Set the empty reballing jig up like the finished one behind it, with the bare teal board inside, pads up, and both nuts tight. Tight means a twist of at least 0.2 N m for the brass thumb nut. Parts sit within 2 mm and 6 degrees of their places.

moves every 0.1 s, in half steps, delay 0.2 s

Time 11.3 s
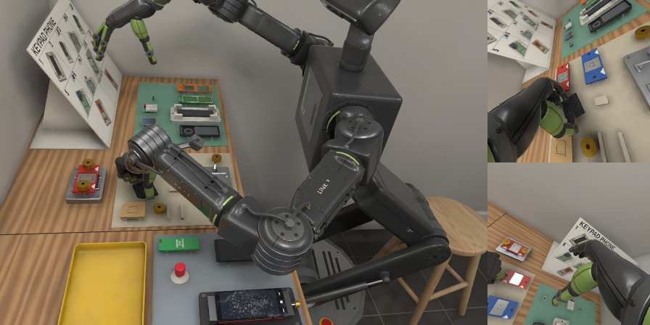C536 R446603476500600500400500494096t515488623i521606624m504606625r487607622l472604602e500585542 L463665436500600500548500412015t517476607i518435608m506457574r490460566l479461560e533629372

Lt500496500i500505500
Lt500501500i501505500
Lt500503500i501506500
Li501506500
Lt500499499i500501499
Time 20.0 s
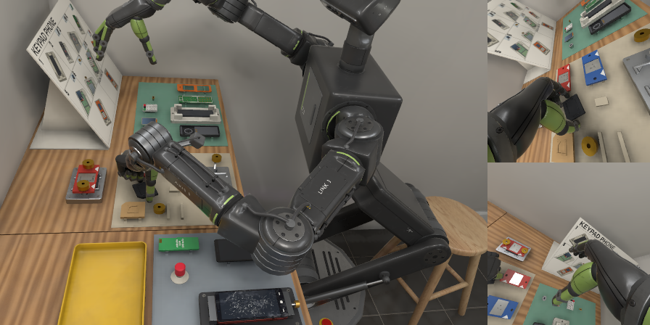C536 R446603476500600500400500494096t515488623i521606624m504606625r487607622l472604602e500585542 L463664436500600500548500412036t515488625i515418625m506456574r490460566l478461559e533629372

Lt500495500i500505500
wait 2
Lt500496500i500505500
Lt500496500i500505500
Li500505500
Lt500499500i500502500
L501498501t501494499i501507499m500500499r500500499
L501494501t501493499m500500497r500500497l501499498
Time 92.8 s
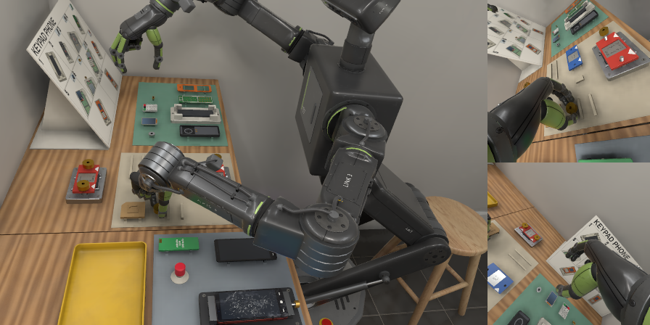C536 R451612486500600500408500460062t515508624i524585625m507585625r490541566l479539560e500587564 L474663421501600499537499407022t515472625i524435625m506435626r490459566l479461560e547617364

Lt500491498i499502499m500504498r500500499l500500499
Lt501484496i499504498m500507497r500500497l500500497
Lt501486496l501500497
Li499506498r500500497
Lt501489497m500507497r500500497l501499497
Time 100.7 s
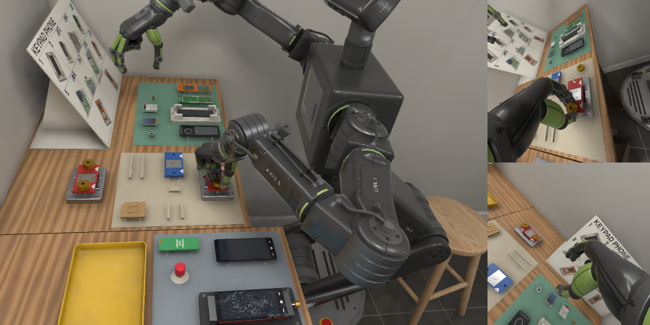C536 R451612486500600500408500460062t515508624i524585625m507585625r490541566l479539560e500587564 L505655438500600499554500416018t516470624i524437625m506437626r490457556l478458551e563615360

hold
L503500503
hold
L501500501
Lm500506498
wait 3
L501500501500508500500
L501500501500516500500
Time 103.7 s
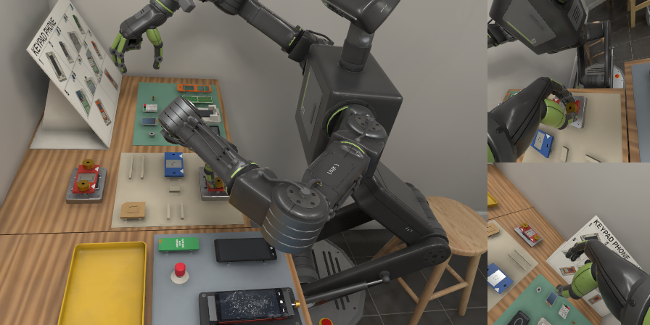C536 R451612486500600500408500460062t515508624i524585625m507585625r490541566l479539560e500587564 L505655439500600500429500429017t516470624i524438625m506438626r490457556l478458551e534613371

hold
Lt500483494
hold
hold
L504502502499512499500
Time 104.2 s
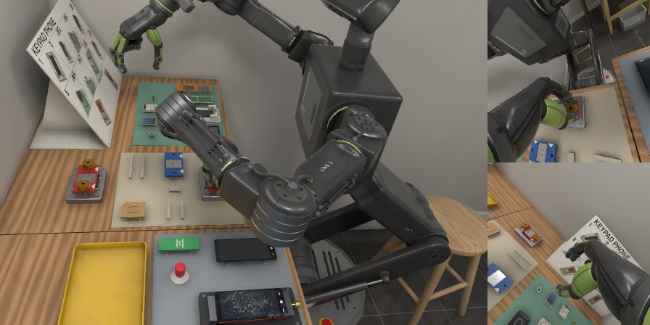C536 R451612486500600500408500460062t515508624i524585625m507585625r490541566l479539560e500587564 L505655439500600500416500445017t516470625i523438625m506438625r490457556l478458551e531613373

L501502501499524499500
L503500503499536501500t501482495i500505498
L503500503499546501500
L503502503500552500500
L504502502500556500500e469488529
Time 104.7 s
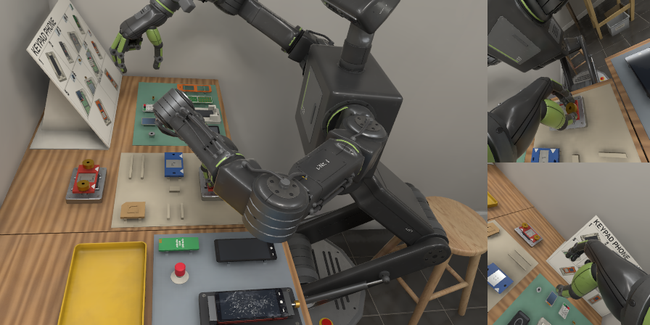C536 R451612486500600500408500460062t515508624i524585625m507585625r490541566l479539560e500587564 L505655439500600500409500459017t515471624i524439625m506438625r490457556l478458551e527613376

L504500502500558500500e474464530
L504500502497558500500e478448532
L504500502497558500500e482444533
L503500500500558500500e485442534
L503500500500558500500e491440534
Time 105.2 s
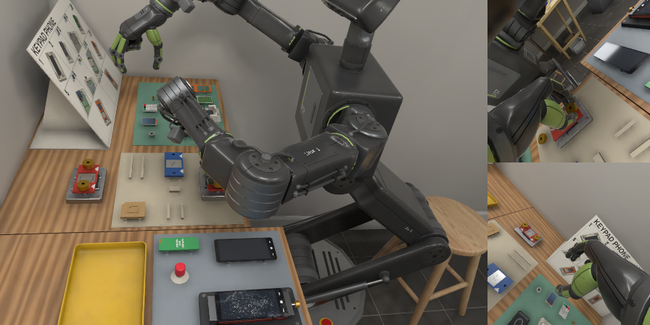C536 R451612486500600500408500460062t515508624i524585625m507585625r490541566l479539560e500587564 L505655439500600500400500510017t515470624i524439625m506438625r490457556l478458551e520607384

L503500500500558500500e493438537
L503500500499558499500e495452532
L503500500497558500500
L503500500499556501500e495484518
L504500499500550500500e501474516
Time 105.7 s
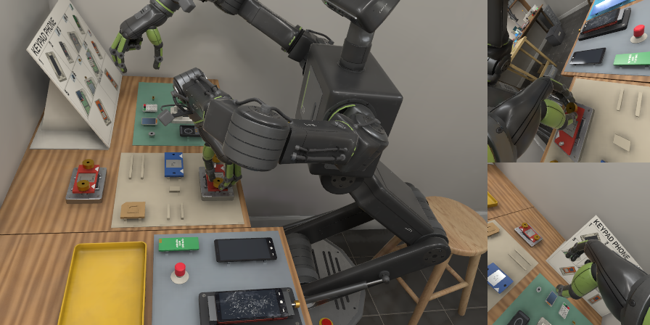C536 R451612486500600500408500460062t515508624i524585625m507585625r490541566l479539560e500587564 L505655439500600500420500560017t515470624i525438625m506438625r490457556l478458551e517592392

L504500499500540500500
L504500499500528500500e501490507
L503500500500516500500
hold
R503496500
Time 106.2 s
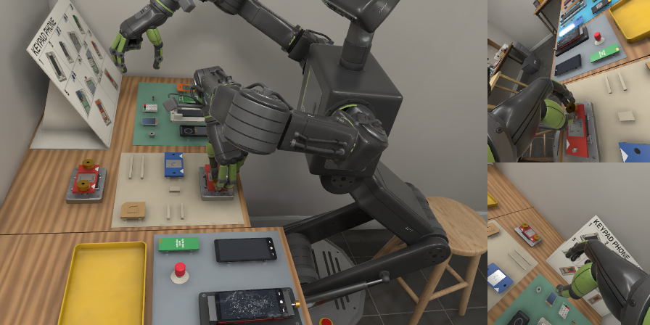C536 R451612486500600500408500460062t515508624i524585625m507585625r490541566l479539560e500587564 L505655439500600500451500587017t516470624i525438625m506438625r490457556l478458551e517587396

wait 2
Lt501487496i499505499m499505498
Lt500495499i499502500m500502500
Lt500501500i500499500m500499500
Lt500503500i500497500m501497500
Lt500505500i500495500m500495500
Lt499510500i500488500m500487500r500500503l500502504
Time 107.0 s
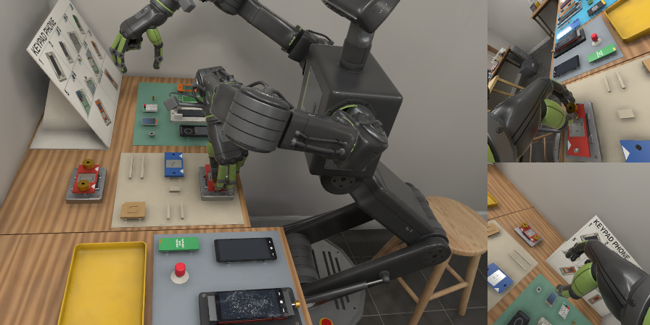C536 R451612486500600500408500460062t515508624i524585625m507585625r490541566l479539560e500587564 L505655439501600500453501588020t516472625i525437625m506437626r490457556l478458551e517587396

Li499491500m500490500r500501504l500501503
Lt499505500r500502507l501502506
Lt500501500r500501504l501501503
Lt500499500r500499503l500500502
L501498501500498500500r500500502l500500502
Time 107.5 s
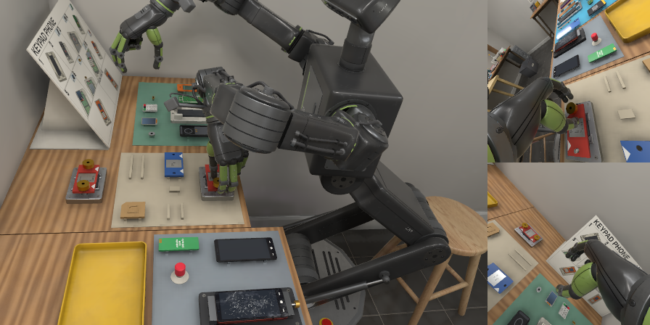C536 R451612486500600500408500460062t515508624i524585625m507585625r490541566l479539560e500587564 L505656438500600500453501588041t515481625i524426625m507426626r490459561l479460555e517587396

L503498500499484501500
L503498500499468501500
L501500501500450500500r500500502l500500502
L500500500500436500500r500500502e507504487
L500498500500426500500
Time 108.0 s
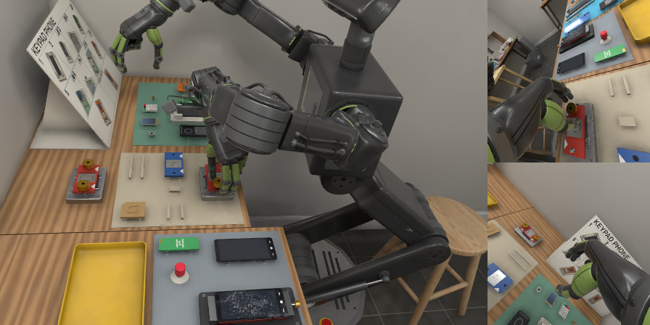C536 R451612486500600500408500460062t515508624i524585625m507585625r490541566l479539560e500587564 L505656438500600499439501579040t515481625i524426625m507426626r490459564l479461558e517587396

L501496501501420501500r500501501e518504475
L503498500501420501500
L503498500500418500500e525506465
L501498501500418500500
L501498501500418500500
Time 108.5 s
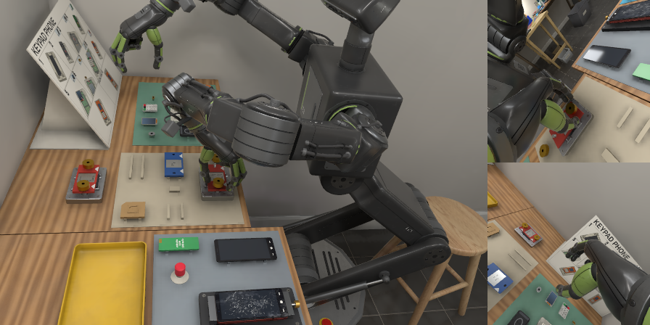C536 R451612486500600500408500460062t515508624i524585625m507585625r490541566l479539560e500587564 L505656438500600499402500518040t515481625i524426625m507426626r490460566l478461560e521589390

L501498501501420501500e541526450
L501498501500418503500e547536445
L501498501499418501500
L501498501500418500500
L501496501501420501500
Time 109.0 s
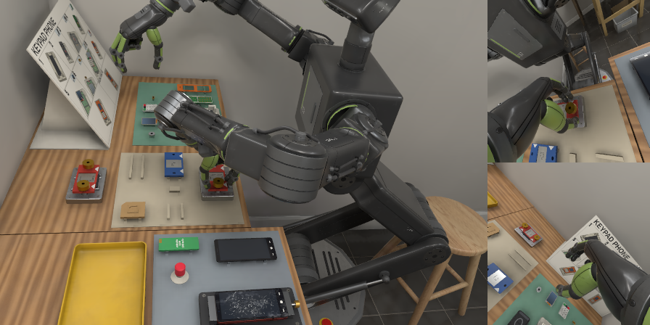C536 R451612486500600500408500460062t515508624i524585625m507585625r490541566l479539560e500587564 L505656439500600499418499443040t515481625i524426625m507426626r490460566l478461560e531595377

L501496501501420501500
L501496501500418500500
L501498501500418500500
L501498501500418500500
L503498503500418500500
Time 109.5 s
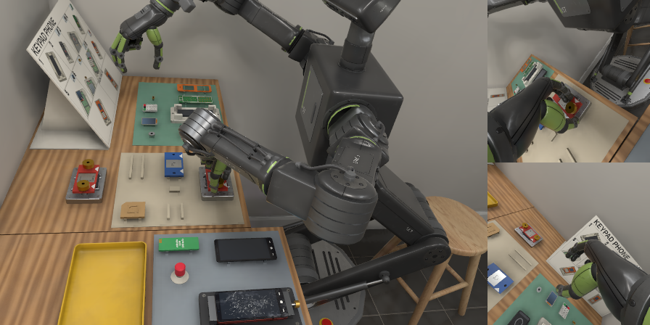C536 R451612486500600500408500460062t515508624i524585625m507585625r490541566l479539560e500587564 L505656438500600499481499402040t515481625i524426625m507426626r490460566l478461560e549601366

L504496502500424500500
L503498500500430500500
L501498501500444500500
L500496503499458501500
L500496503499476501500
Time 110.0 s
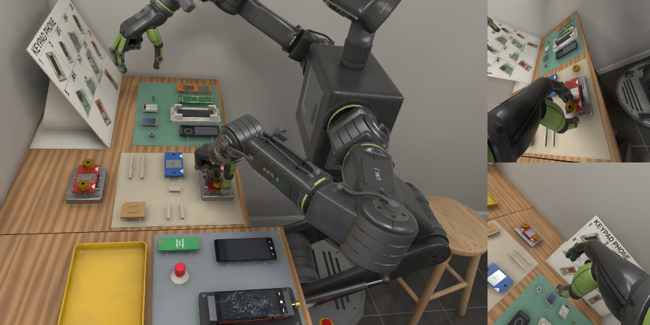C536 R451612486500600500408500460062t515508624i524585625m507585625r490541566l479539560e500587564 L505656438501600500550499413040t515481625i524426625m507426626r490460566l478461560e564607360

L503498503
L501498501500500500500
L501498501
hold
hold
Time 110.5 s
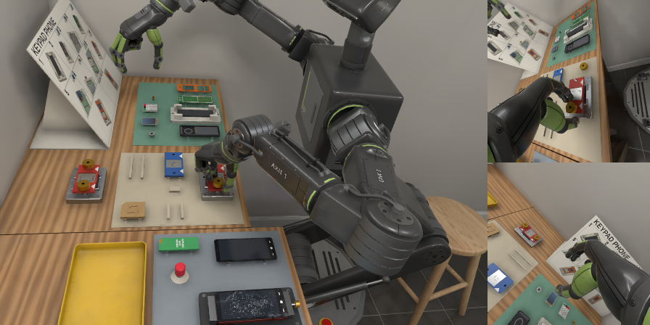C536 R451612486500600500408500460062t515508624i524585625m507585625r490541566l479539560e500587564 L505656438500600500562500421040t515481625i524426625m507426626r490460566l478461560e565608360

Lt500494500i500504501m500505500
hold
Li500504500m500505500
Lt500495500i500507500m500506500
Lt500496500i500507500m500506500
Lt500495500i500506500m500506500
Lt500495500i500507500m500506500
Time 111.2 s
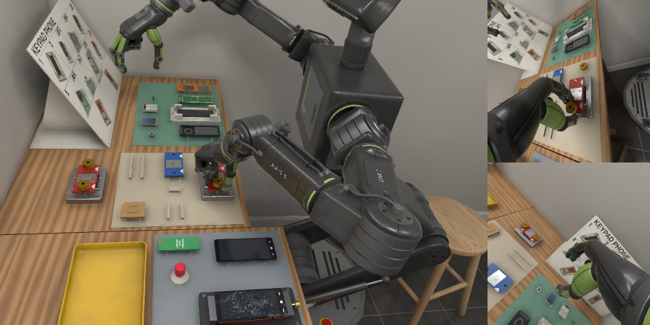C536 R451612486500600500408500460062t515508624i524585625m507585625r490541566l479539560e500587564 L505656438500600499562499421028t515474625i524431626m507432626r490460566l478461560e565608360

Lt500498500i500502500m500506500
L501498501500506500500t500496499i499504499m500502499r500500499
L504500502500520500500t501489496i499507497m499504497r500500497l501500498
L504500502500534500500t501483494i498510496m499507496
L503498503500548500500t501483494r500500497l501500497
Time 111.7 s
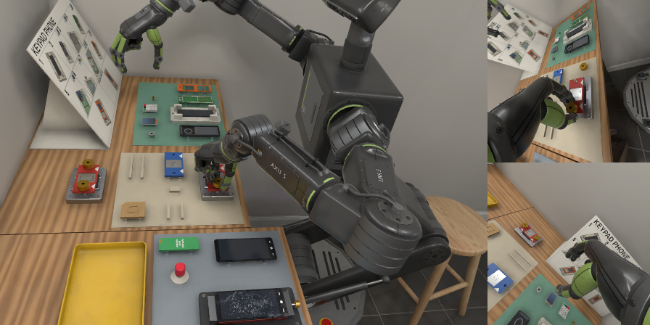C536 R451612486500600500408500460062t515508624i524585625m507585625r490541566l479539560e500587564 L505655438500600499560500420020t515471625i524436626m507438626r490460566l478461560e565608360

L501498501500558500500t501484495i498511497m500508497r500500497
L501498501500566500500r500500497l500500498
L503498503500570500500r500500497l500500498
L503498503500570500500r500500497l500500498
L503498503500570500500
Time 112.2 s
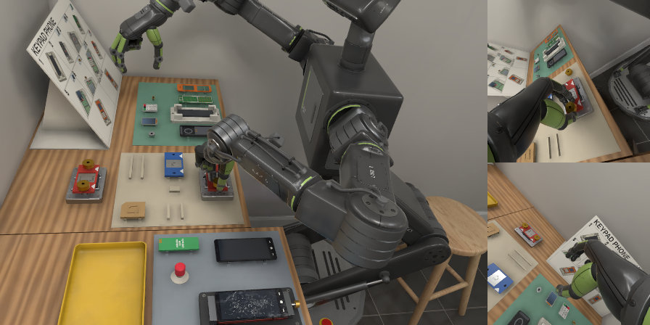C536 R451612486500600500408500460062t515508624i524585625m507585625r490541566l479539560e500587564 L505656438500600500518500402017t515469624i524437626m506438625r490460562l479460556e559606361

L503498503500570500500r500499497l500499498
L503498503499570499500e441482531
L503498503499568499500
L503498503499568501500i499509497r499499499l500499498
L503498500500568500500e447488534
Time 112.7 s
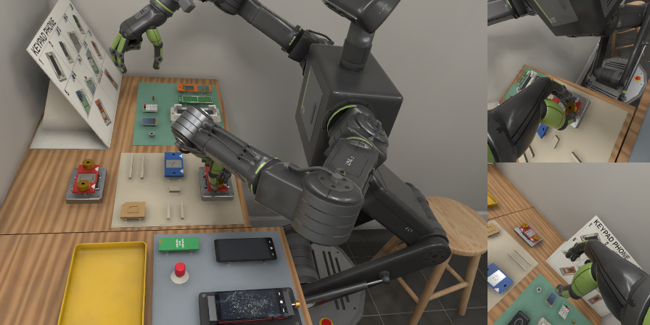C536 R451612486500600500408500460062t515508624i524585625m507585625r490541566l479539560e500587564 L505656439501600500453500412017t515470624i524438626m506439625r490459558l479460553e543602368

L503498500500568500500
L504498502499570501500r500499499
L503498500499570501500e455492540
L503498500499570499500
L503498500499568499500
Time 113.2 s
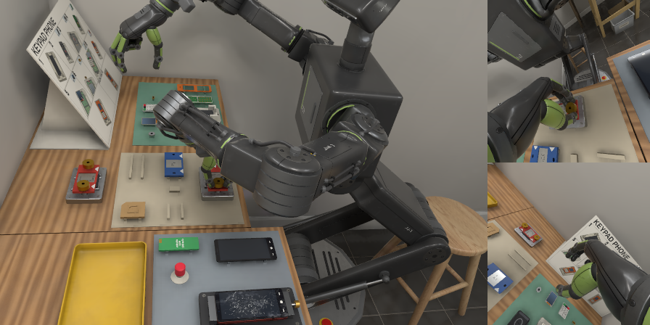C536 R451612486500600500408500460062t515508624i524585625m507585625r490541566l479539560e500587564 L505656439500600500409500459017t515470624i525439625m506439625r490458557l478459551e529600377

L503498500500568500500e468492536
L504498502499570501500
L504498502499570501500e479472536
L503498500500568500500e488458536
L503498500500568500500e491460534
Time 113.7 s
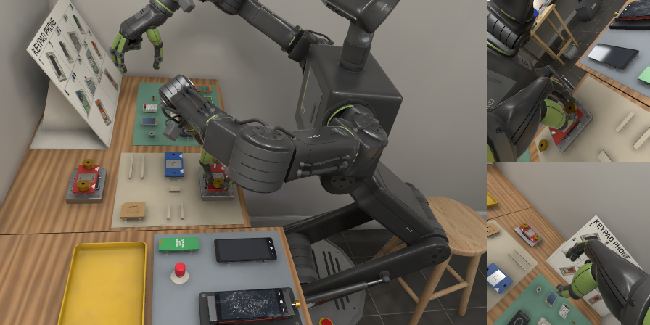C536 R451612486500600500408500460062t515508624i524585625m507585625r490541566l479539560e500587564 L505656439500600500401500517017t515470624i525439625m506439625r490458556l478459551e520598387

L503498500499566501500
L503498500499564501500e494486517
L503498500500554500500e500474517
L503498500500542500500t499482495m500505498r500499499e504472513
L503498500500526500500
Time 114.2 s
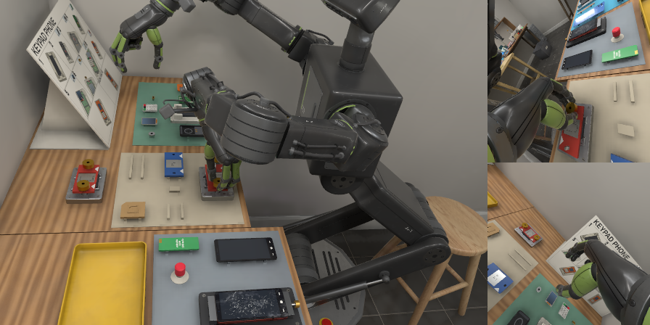C536 R451612486500600500408500460062t515508624i524585625m507585625r490541566l479539560e500587564 L505656439500600499435501576017t516470624i525439625m506439625r490458556l478459551e517591394

hold
hold
hold
Lt499491498i499504499m500503499
Lt501500500i500501500m500501500
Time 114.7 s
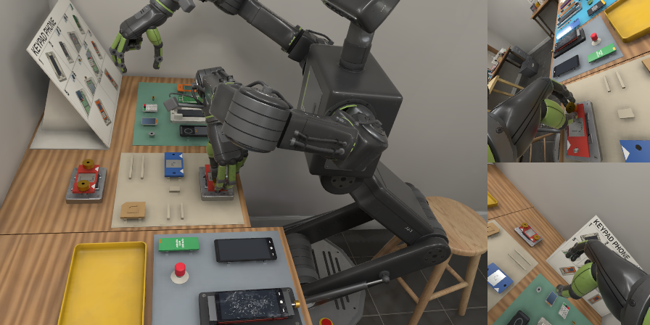C536 R451612486500600500408500460062t515508624i524585625m507585625r490541566l479539560e500587564 L505656439501600499453501588017t516470624i525438625m506439625r490457556l478459551e517587396

Lt500502500i500498500m500498500
Lt500504500i500496500m500496500
L503500500t499509500i500489500m500488500r500501502l500501501
Lt499509499i499489499r500502506l501503503
Lt499505500i499493500r500501504l501502505
Li499498500r500503504
Lt500499500r500501505l500500502
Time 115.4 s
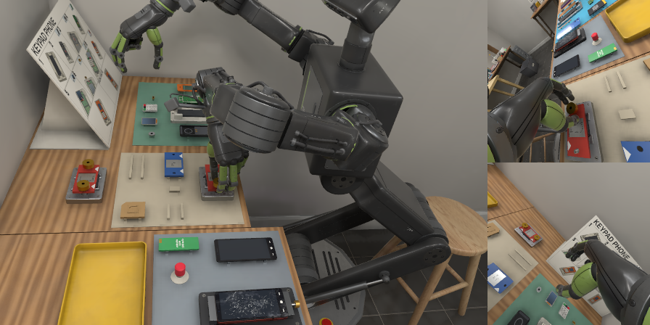C536 R451612486500600500408500460062t515508624i524585625m507585625r490541566l479539560e500587564 L505656438501600499453501588035t516479625i525429626m506429625r490458558l478460552e517587396

Ll500499503
L501498501500492500500
L501498501500478500500r500500502l500500503
L501498501499460501500r500500501
L501498501499442501500e506500492
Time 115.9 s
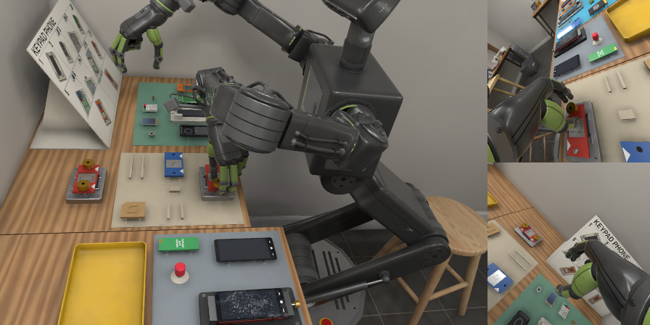C536 R451612486500600500408500460062t515508624i524585625m507585625r490541566l479539560e500587564 L505656438501600499451501587038t515480624i524427625m506426625r490460565l479460558e517587396

L501498501501430501500
L501496501501422501500e515504478
L503498500500418500500
L501498501500418500500e522506468
L501498501500418500500
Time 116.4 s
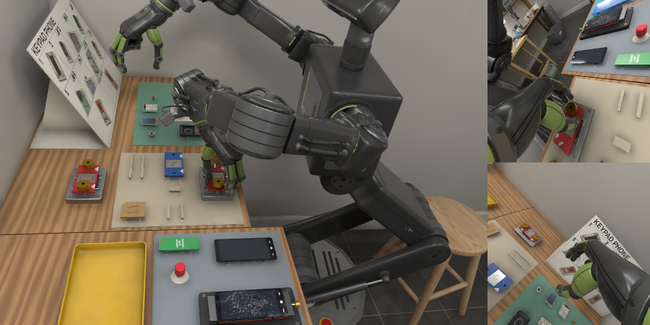C536 R451612486500600500408500460062t515508624i524585625m507585625r490541566l479539560e500587564 L505656439500600499412500547038t515480624i524427625m506426625r490460566l478461559e519588393

L500498500501420501500
L500498500501420501500
L501496501500418500500e545526449
L503496500499418501500e550538445
L503498500499418501500
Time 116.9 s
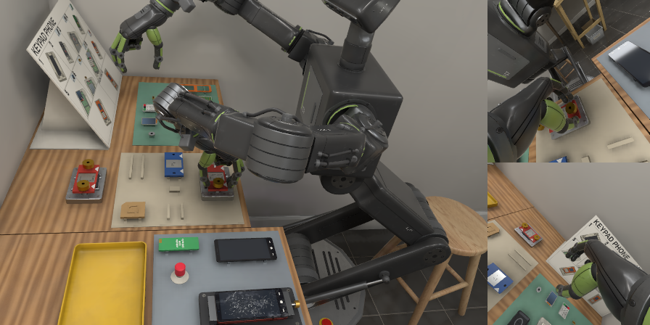C536 R451612486500600500408500460062t515508624i524585625m507585625r490541566l479539560e500587564 L505656439500600500404500472038t515480624i524427625m506426625r490460566l478461559e527591382

L501498501500418500500
L501498501501420501500e566514459
L503496503501420501500e568522461
L501496501500418500500
L500498500500418500500
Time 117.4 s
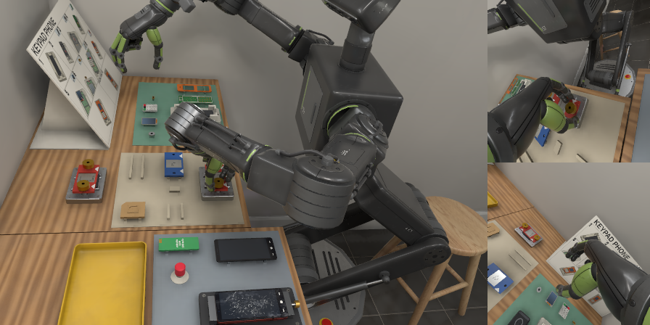C536 R451612486500600500408500460062t515508624i524585625m507585625r490541566l479539560e500587564 L505656438500600499452499412038t515480624i524427625m506426625r490460566l478461559e543599369

L501498501499418501500
L503498503499420501500
L503498503501424501500
L501498501501436501500
L501498501500452500500
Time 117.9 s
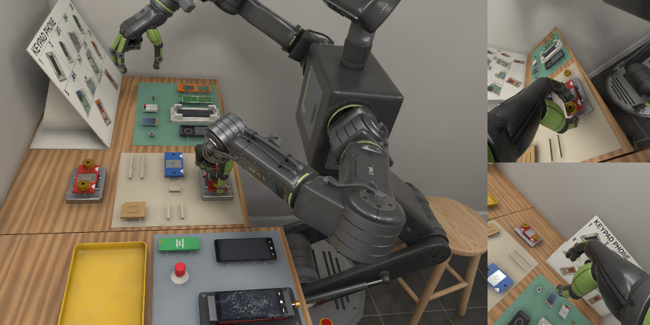C536 R451612486500600500408500460062t515508624i524585625m507585625r490541566l479539560e500587564 L505656438500600499527499404038t515480624i524427625m506426625r490460566l478461559e560606361

L501498501500468500500
L501498501500486500500
hold
hold
hold
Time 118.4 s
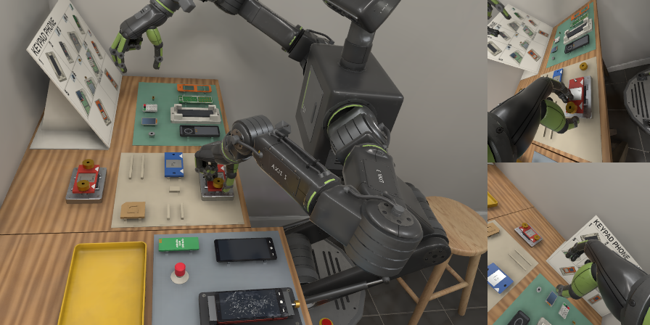C536 R451612486500600500408500460062t515508624i524585625m507585625r490541566l479539560e500587564 L505656438500600500562500421038t515480624i524427625m506426625r490460566l478461559e565609360

hold
Lt500495500i500505500m500505500
hold
Li500506500m500505500
Lt500496500i500506500m500505500
Lt500496500i500506500m500505500
Li500506500m500505500
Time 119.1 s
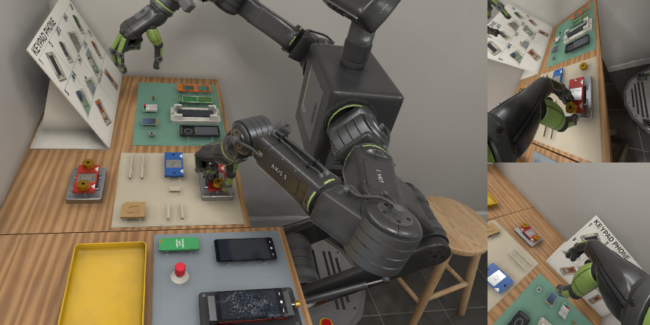C536 R451612486500600500408500460062t515508624i524585625m507585625r490541566l479539560e500587564 L505656438500600500562500421028t516475624i524432626m506432625r490460566l478461559e565608360

Lt499496500i500501500m500505500
Lt499496500m501505500
L501498501500506500500t500501500m501503500
L501498501500520500500t501494498i499507498m500503498
L503498503500536500500t501489497i499509498m499505497r500500497l501500497
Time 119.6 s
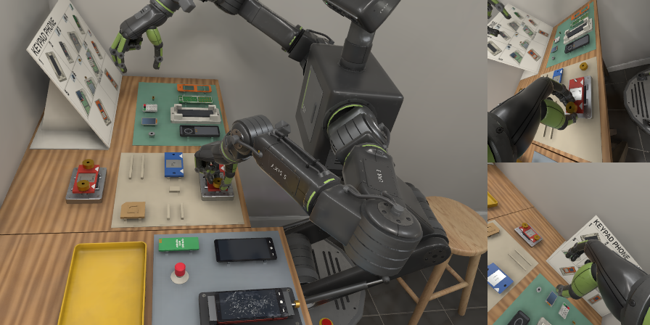C536 R451612486500600500408500460062t515508624i524585625m507585625r490541566l479539560e500587564 L505656438500600500561500421020t515471625i524435626m506438626r490460566l478461559e565608360

L504498502499548499500t501490497
L504498502499558499500t501489497i499508498r500500497
L503496503500566500500t501488497i498509497m500505498r500500497l501500498
L503496503500568500500t501487496i498510497m500506497r500500497l500500498
L504498502500570500500l500500498
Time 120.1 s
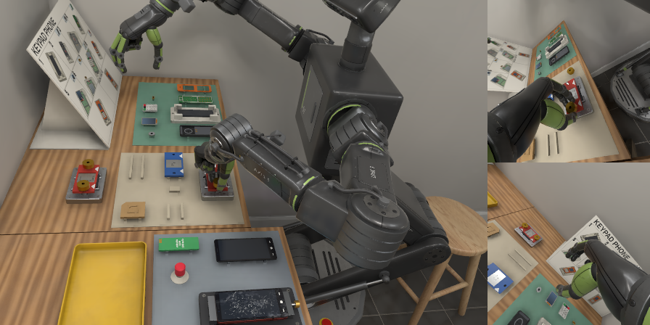C536 R451612486500600500408500460062t515508624i524585625m507585625r490541566l479539560e500587564 L505656438500600499524499403018t515470624i524437626m506438625r490460563l479461556e561607361

L504496502500570500500r500500497l500500498
L504496502500570500500t502486496l500499498e443482527
L504496502500570500500t503484496i499510497m500507498r500499497l500499498
L504496502500570500500
L504498502499570499500t503484495l500499499e442486535
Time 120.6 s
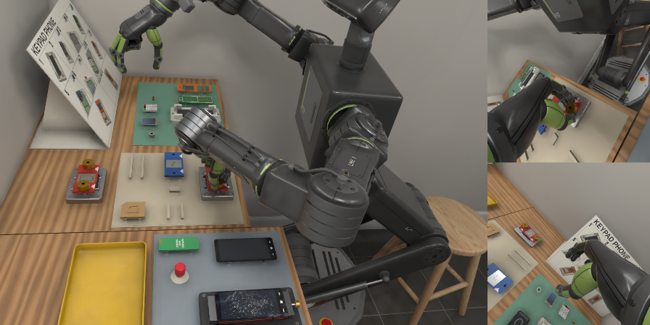C536 R451612486500600500408500460062t515508624i524585625m507585625r490541566l479539560e500587564 L505656439500600500459500409017t515470624i524437626m506439625r490460559l479460553e547603366

L503498500499568499500i498509497m500506497r499499499l500499499
L503498500499568501500
L504498502499570501500e452490537
L503498500497570500500r500498499l500499499
L503498500499570499500
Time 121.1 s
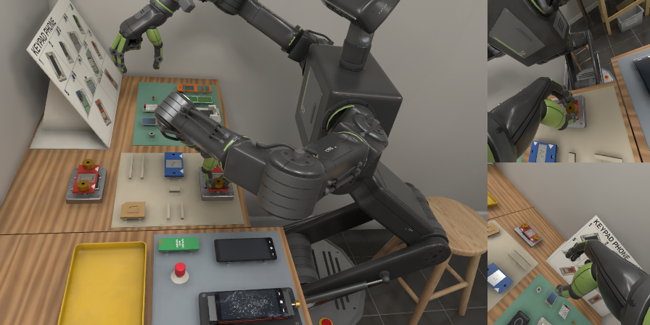C536 R451612486500600500408500460062t515508624i524585625m507585625r490541566l479539560e500587564 L505656439500600500412500453017t516471624i524438625m505440625r490459557l478459551e532600375

L503498500500568500500e465492536
L504498499499568501500
L506498500499570501500e472488535
L503498500500568500500e479474536
L503498500500568500500t499483495m501504499e483470535
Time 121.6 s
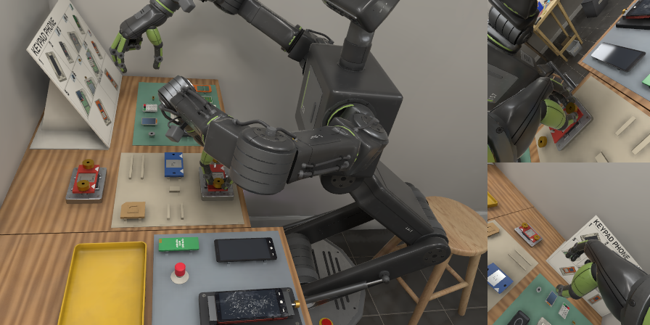C536 R451612486500600500408500460062t515508624i524585625m507585625r490541566l479539560e500586564 L505656439500600500401500517017t516471624i524439625m505440624r490457556l478458551e521598385

L503498500499568501500e489466535
L503498500499566501500t498485496i499507498m500503499
L503498500499562501500t499483495i498508498m500504498e494482520
L501498499500554500500e501472518
L503498500500542500500i498509497e504472516
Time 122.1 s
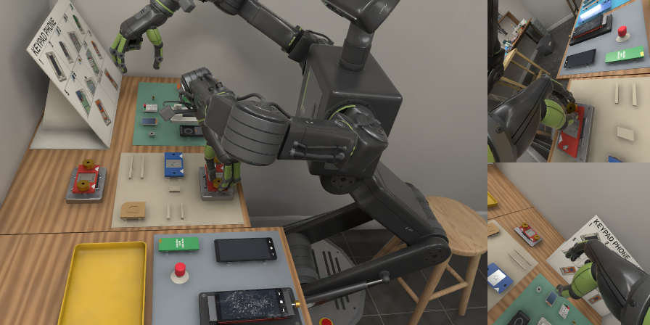C536 R451612486500600500408500460062t515508624i524585625m507585625r490541566l479539560e500587564 L505656439500600500431500572017t516471624i524438625m506440625r490457556l478458551e517591393

L503498500500526500500
L503498500500512500500
hold
hold
hold
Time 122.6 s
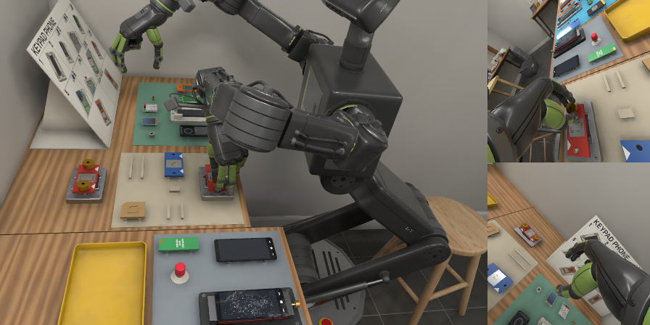C536 R451612486500600500408500460062t515508624i524585625m507585625r490541566l479539560e500587564 L505656439501600499453501588017t516471624i524438626m506440625r490457556l478458551e517587396

Lt499491498i499504499m500502499
Lt499500500i500501500m500501500
Lt500502500i500498500m500498500
Lt500504500i500496500m500496500
Lt500509500i500489500m500488500r500501502l500501501
Lt499509499i499490499m500489500r500503503l501503503
Lt499504500r500502506l500502504
Li499498500r500501504l501502506
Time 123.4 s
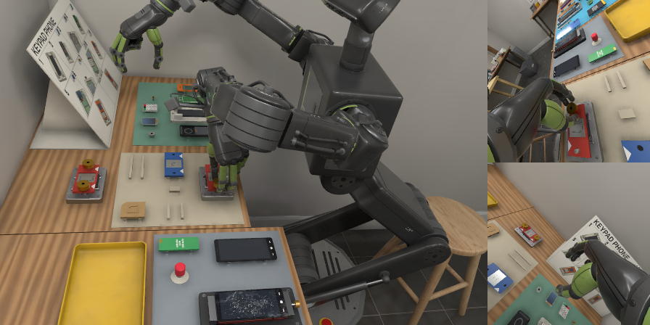C536 R451612486500600500408500460062t515508624i524585625m507585625r490541566l479539560e500587564 L505656438501600499453501588031t516478625i525431626m506432625r490458557l478458551e517587396

Lr500500503
Lr500500502l501500504
L501498501500492500500r500500502l500500502
L501498501500476500500r500500502l500500502
L501498501499458501500r500500502
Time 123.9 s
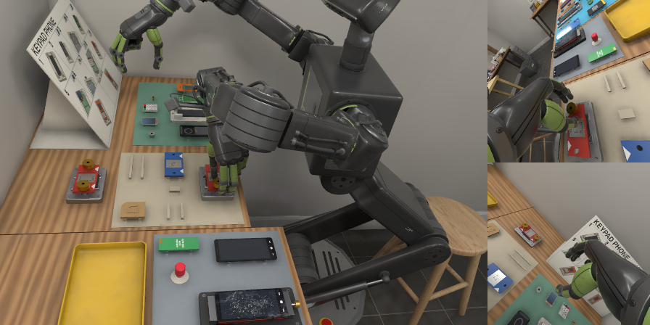C536 R451612486500600500408500460062t515508624i524585625m507585625r490541566l479539560e500587564 L505656438500600499453501588038t515480625i523426626m506427625r490460563l479461558e517587396

L501498501499442501500r500500502e506500492
L503498500501430501500r500500502
L503498500501424501500e513504476
L503498500500420500500
L501498501500420500500e524506470
